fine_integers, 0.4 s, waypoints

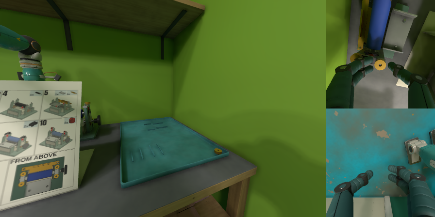R -83 -337 347, 0 0 -100, 34 94 0, 33, tips 0 -26 146, 12 24 147, -12 24 147. L 113 775 974, 0 0 -100, -18 -98 0, 32, tips 0 25 145, 12 -24 146, -12 -24 146. Base. Head 46 11. Camera 170 67 1047, 68 70 -19, 72 -70 0
-8275,-33658,34658,5452,30927,-3,3273,0,-2553,14559,1151,2430,14659,-1152,2430,14659,11286,77548,97423,-31272,2891,-64,3205,0,2502,14484,1152,-2431,14636,-1151,-2395,14645,0,0,0,8012,1921

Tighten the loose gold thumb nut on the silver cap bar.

-8293,-33642,34668,5453,30927,-1,3319,0,-2580,14566,1151,2447,14706,-1151,2447,14706,11575,77584,97498,-29478,-10785,-51,3194,0,2490,14480,1152,-2415,14629,-1152,-2418,14638,3,-2,-2,8012,1907
